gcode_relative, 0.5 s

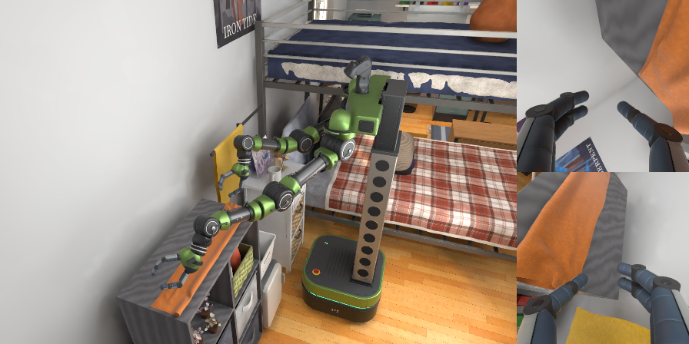R 529 489 1031, 38 70 -61, 68 24 70, 41, tips 0 -29 145, 12 28 146, -12 28 146. L 508 1033 1035, 58 78 -23, -59 20 -78, 40, tips 0 29 145, 12 -28 147, -12 -28 146. Camera -140 1653 1985, 33 -77 -54, -93 -38 -3

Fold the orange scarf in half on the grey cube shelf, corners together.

T1 G91 G1 X-74.9 Y-2.7 Z62.0 A0.7 B-4.5 C-0.4 S40.7
T2 G91 G1 X-76.5 Y-2.2 Z60.0 A-0.4 B-3.6 C0.0 S40.4
